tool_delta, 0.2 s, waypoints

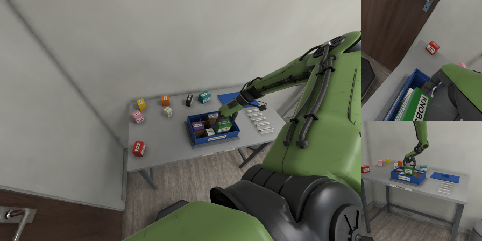R 233 560 422, 0 100 0, -98 0 -21, 47, tips 15 4 124, 15 89 125, 7 44 66, -10 42 59. Base. Head -25 52. Camera 703, 0 79 61, 100 0 0

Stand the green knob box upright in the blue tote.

R500501504500500500485t500506500i500495500m500500500r500500500 B500500500
